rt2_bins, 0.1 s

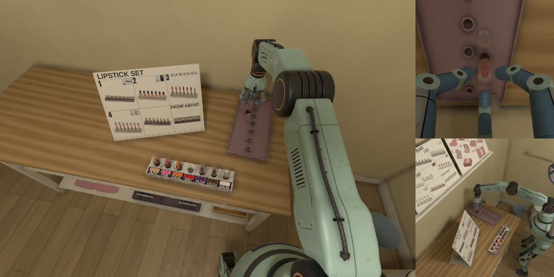R 683 -28 98, 0 0 -100, 70 71 0, 32, tips 0 -24 146, 21 12 146, -21 12 146. Base. Head -3 56. Camera 41 206 746, 56 -3 -83, -5 -100 0

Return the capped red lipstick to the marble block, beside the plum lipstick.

0 128 128 124 128 128 128 197 128 128 128 128 128 128 128 128 128 128 128 128 128 128
